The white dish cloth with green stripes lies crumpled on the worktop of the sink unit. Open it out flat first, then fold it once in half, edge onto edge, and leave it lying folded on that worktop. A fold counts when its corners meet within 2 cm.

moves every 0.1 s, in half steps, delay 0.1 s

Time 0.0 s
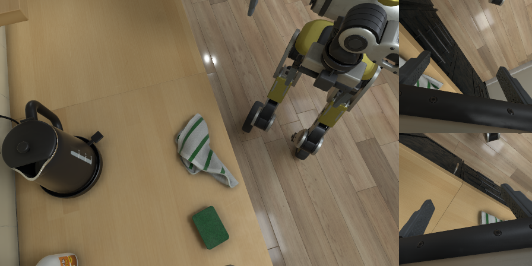C570 R518638388500600500588500452110e519600458 L566647329500600500588500452110e631604300

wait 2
R497500497499504499500
R491502495496510499500e492512503
R486504492493518496500e486520503
R481504491490524493500e482528502
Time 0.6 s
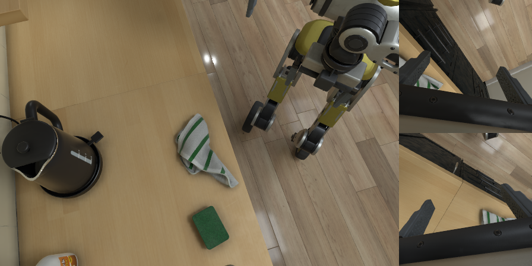C570 R516639387501600497584497446110e517602458 L566647329500600500588500452110e631604300

R474506487490530490500e477532501
R470510483487536488500e473540500
R467512477487544485500e469548498
R465516473487548482500e464554491
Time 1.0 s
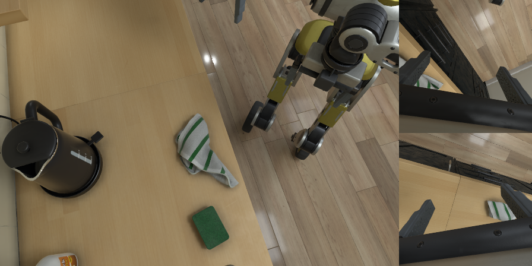C570 R510640383508599487566484427110e512611458 L566647329500600500588500452110e631604300

R461522469489552479500e463558487
R459526462491556475500e461562480
R460532455493560472500e459568473
R461536448497562470500e457568461
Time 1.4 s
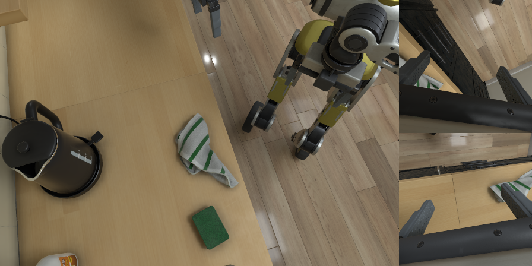C570 R503645377517596476534471410110e506620455 L566648329500600500588500452110e631604300

R464542439500562467500e459566453
R469546430504562466500
R477548422510562466500e464562436
R485552416514562467500e467556426 Le500496500
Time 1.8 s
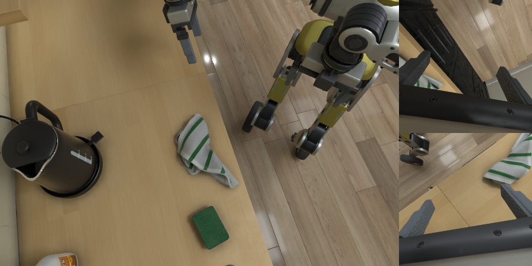C570 R495655361528590467478473406110e495638441 L566647329500600500588500452110e631604300

R495552408519560468500e473548420
R505550404522558471500e477542408
R514548399524556474500e484536406
R523546399527554479500e489522403
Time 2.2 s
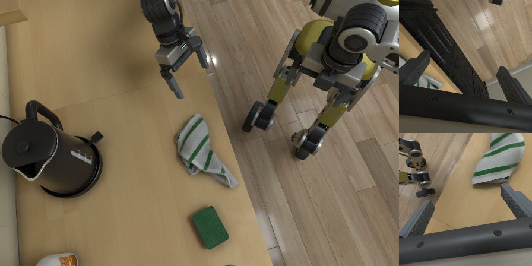C570 R496666341534589469437497423110e490648422 L566647329500600500588500452110e631604300

R530540400528552485500e496516401
R534536401528552490500e502506401
R539532405527550495500e509502402
R542526411524548500500e515496405
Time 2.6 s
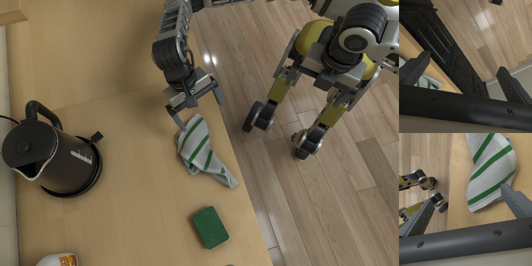C570 R503674320531592475414516452110e491649401 L566647329500600500588500452110e631604300

R543520418521546503500e518486413
R542516425520544508500e522480417
R538512432516542512500e527482421
R536508438512540514500e527476432
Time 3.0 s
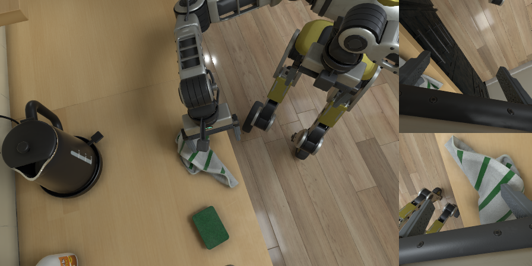C570 R512678303519596482402516485110e496646382 L566647329500600500588500452110e631604300

R532504445508536512500e527478441
R528500452505532513500e528480447
R524498459503528514500e526480454
R520496467502524513500e523478464
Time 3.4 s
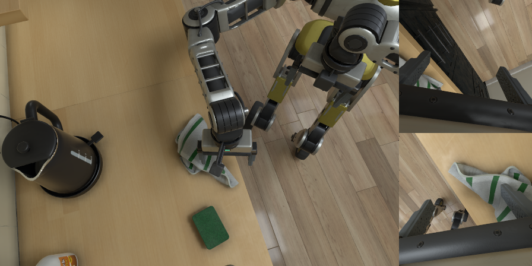C570 R518679294507598483401508507110e500643373 L566648329500600500588500452110e631604300

R516498474499520510500e517486475
R512498481499514507500e513488480
R507498487500508506500
R504498493500504503500
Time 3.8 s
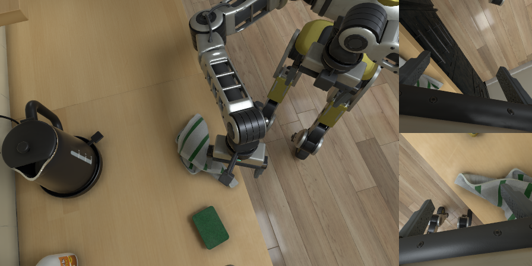C570 R521678288497599483402500521110e505638366 L566647329500600500588500452110e631604300

hold
hold
R500504500500512500460
R499510499500526500460
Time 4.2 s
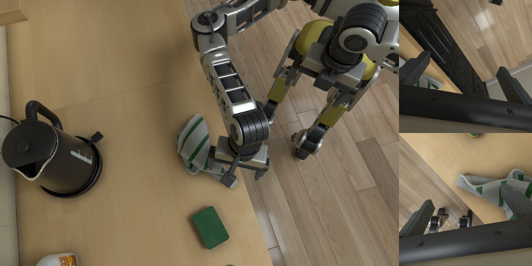C570 R521678288496598483403500525099e505638366 L566647329500600500588500452110e631604300

R500518497500542500460
R498524496500554500461
R498534496500556500500
R497544497500550500500
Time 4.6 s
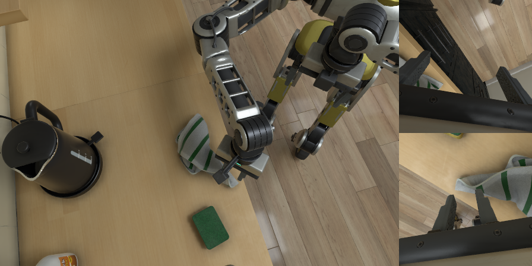C570 R521683287490598486418500557032e507640364 L566647329500600500588500452110e631604300

R499560499500532500500
R500568500500516500500
R500558500
R500540500
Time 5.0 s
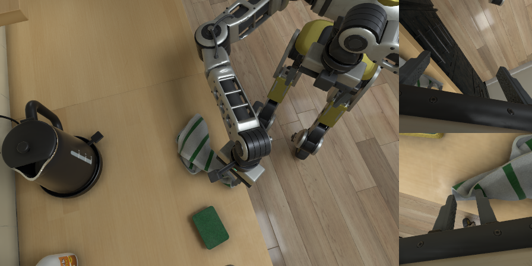C570 R521696287488599488428500569032e508646363 L566647329500600500588500452110e631604300

R500524500
R500518500
hold
hold
R501512501501500499496
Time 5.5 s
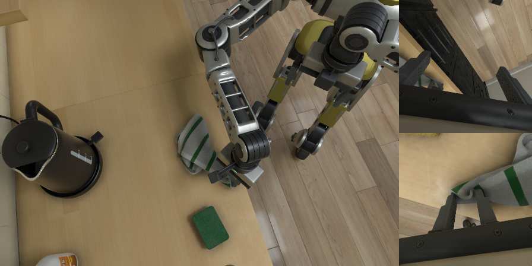C570 R521697287487598487428500569032e508647363 L566647329500600500588500452110e631604300

R503504503
R504492504
R507478504
R511468502
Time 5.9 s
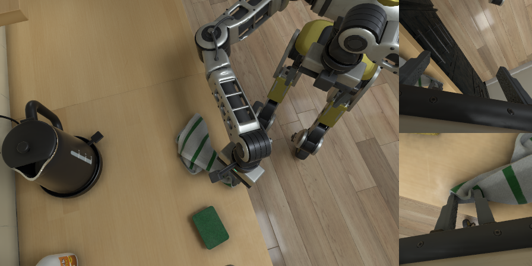C570 R521696287487598488428499569028e508646363 L566648329500600500588500452110e631604300

R517464499
R517470499
R513480498
R507490498
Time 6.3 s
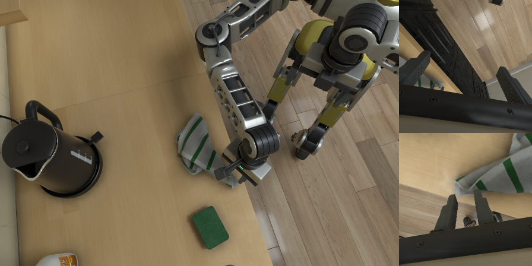C570 R524689288488598488428500569028e508644363 L566647329500600500588500452110e631604300

hold
hold
hold
R500510508493510507503
R502522515488520513500
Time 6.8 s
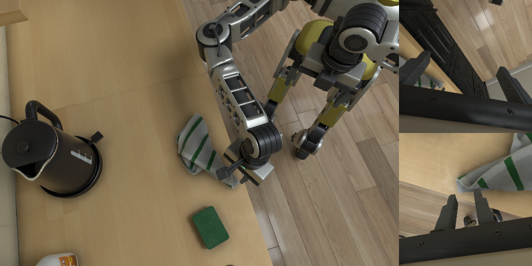C570 R525688287488598488428500569028e508643362 L566647329500600500588500452110e631604300

R502532515489518512500
R499536507495510506500
R493530496497504503500
R487518491
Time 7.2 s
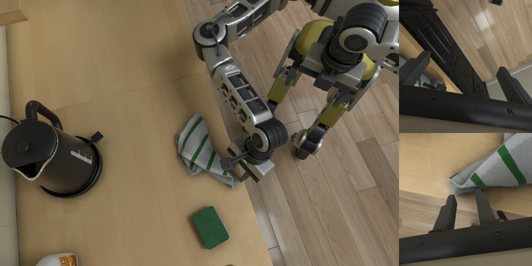C570 R525695290479596483436500577031e507647365 L566647329500600500588500452110e631604300

R484510488
R485508489
R491510492500500500497
R498510496
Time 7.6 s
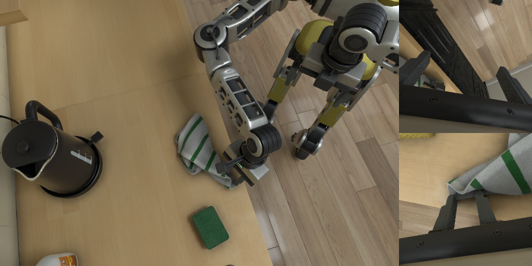C570 R522697288478596482436500577031e507647364 L566647329500600500588500452110e631604300

hold
R500508500501500499508
hold
hold
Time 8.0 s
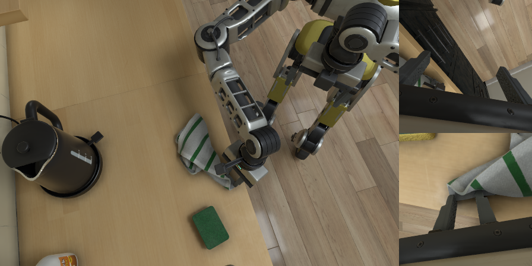C570 R522698287478596482437500577031e507647364 L566647329500600500588500452110e631604300

R500508500500500500510
hold
R499508501500500500490
hold
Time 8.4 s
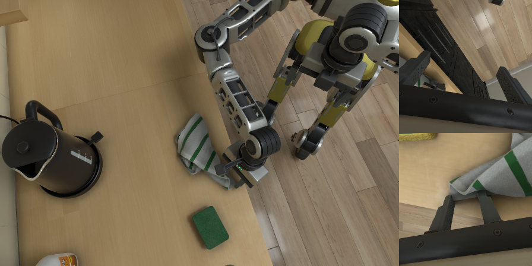C570 R522698287478596482437500577039e507647364 L566647329500600500588500452110e631604300

hold
R500508500501500499500
hold
hold
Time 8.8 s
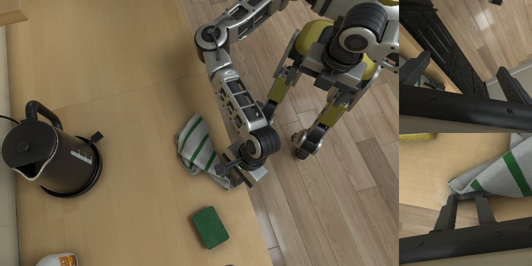C570 R522698287478596482437500577030e507647364 L566647329500600500588500452110e631604300

R500506500501500499490
R500506500501500499490
R500508500499500499490
R500506500499500499490
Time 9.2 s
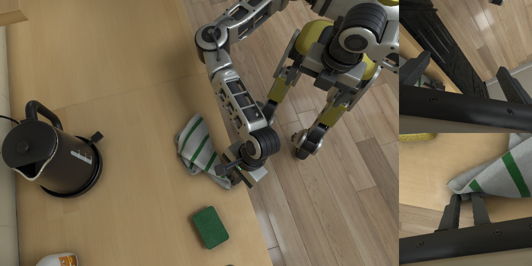C570 R522698287478596482437500577011e507647364 L566647329500600500588500452110e631604300

R501506501500500500494
R500508500501500499495
hold
hold
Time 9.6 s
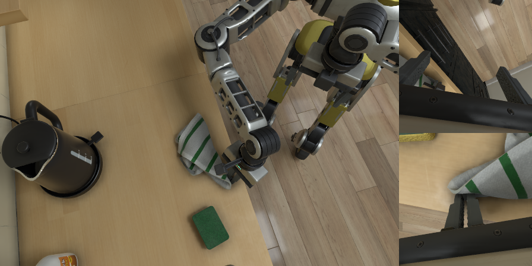C570 R522698287478596482437500577007e507647364 L566647329500600500588500452110e631604300

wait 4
R500502500 L499500499501496501500
R499498501501498499500 L497502497502492504500
R497488503 L496502496505486507500
R496478504501498499500 L496502496505482510500
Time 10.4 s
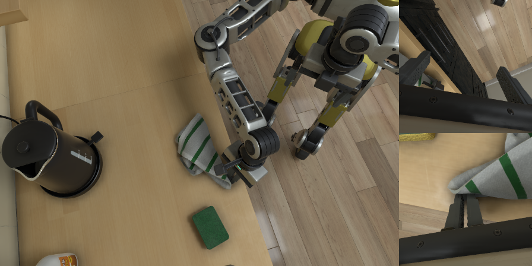C570 R521697287479596483436500577007e507647364 L566648329497600501590503457110e632605299

R496466504501498499500 L493502493506476514500
R496460507503498497500 L491502492509470517500
R495450509504496496500 L490502490511462521500
R490444510504496496500 L488502489514456524500
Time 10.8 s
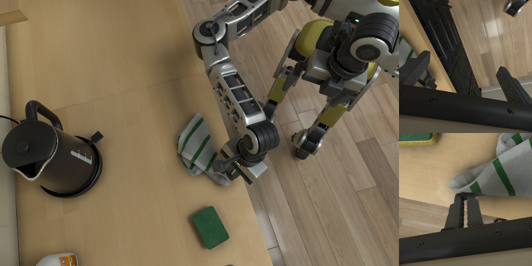C570 R520689289481597484435500576007e506643365 L564648327484599505596516479110e638606296

R489434512504496496500 L485504486517450526500
R488428513505496494500 L481506482520446529500
R488422513505496494500 L479504481521444530500
R488418516505496494500 L481504480524444530500
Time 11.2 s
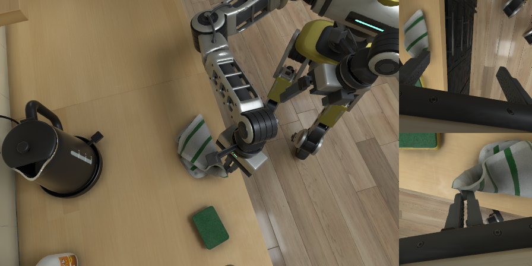C570 R518673291486598487432500574007e505636366 L560649324462592508591536519110e647609292

R487416518505494494500 L481504480525444532500
R485416516507494495500e505438507 L479504478528446531500e543514488
R485416516507494495500e506424511 L478504480532448533500e542516490
R485414519504496496500e509424514 L478504480535450533500
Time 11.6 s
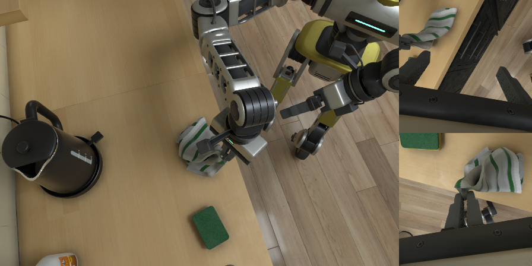C570 R515655295490599491429500571007e506624367 L556650319439579505565547560110e656612290

R484414520504496496500e512428519 L477506478538452532500
R482414519503494497500e516432515 L478506477540456534500
R484416518503494497500e522438512 L479504478541458535500
R484422518501496499500e525442512 L479504478542460534500
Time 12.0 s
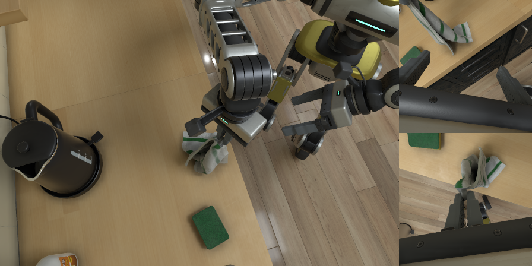C570 R512637299493599492427500568007e509609370 L551651315420560502530537588110e662619287

R485428516500496497500e523450510 L481504480539464531500
R486434515499496499500e523456508 L482502481535468530500
R489444512500496500500e523464505 L485502484531474526500
R490452510500496500500e523472502 L488502486528478523500
